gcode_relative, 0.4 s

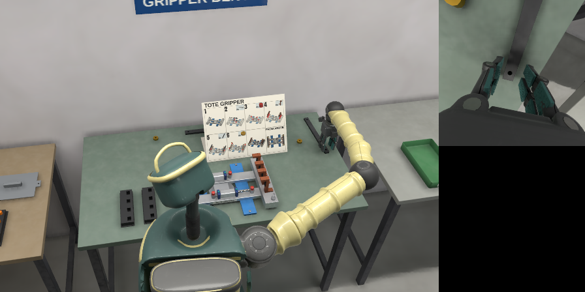R 790 -715 36, 0 -1 -100, 16 -99 1, 42. Base. Camera -804 13 1568, 73 -8 -68, -9 -100 2

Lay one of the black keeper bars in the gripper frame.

G91 G1 X-0.5 Y-0.4 Z-12.6
